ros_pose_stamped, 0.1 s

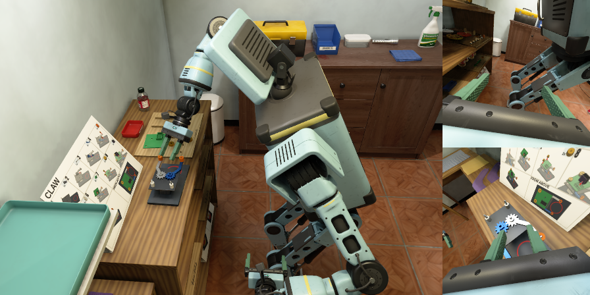R 529 -21 977, 40 64 -66, 84 -55 -2, 43. L 166 287 752, -8 -96 -27, -100 8 1, 110. Base. Camera 260 990 1839, 5 -77 -63, -100 -2 -4
right_pose: {position: {x: 0.5290, y: -0.0213, z: 0.9766}, orientation: {x: -0.803, y: -0.429, z: -0.358, w: 0.205}}
right_gripper: {position: 0.0433}
left_pose: {position: {x: 0.1659, y: 0.2870, z: 0.7523}, orientation: {x: 0.542, y: -0.584, z: 0.405, w: 0.448}}
left_gripper: {position: 0.1100}
base: {forward: 0.0000, left: 0.0000, turn_left: 0.000}

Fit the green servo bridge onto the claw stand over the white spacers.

right_pose: {position: {x: 0.5334, y: -0.0368, z: 0.9737}, orientation: {x: -0.817, y: -0.406, z: -0.361, w: 0.191}}
left_pose: {position: {x: 0.1657, y: 0.2871, z: 0.7526}, orientation: {x: 0.542, y: -0.584, z: 0.405, w: 0.448}}
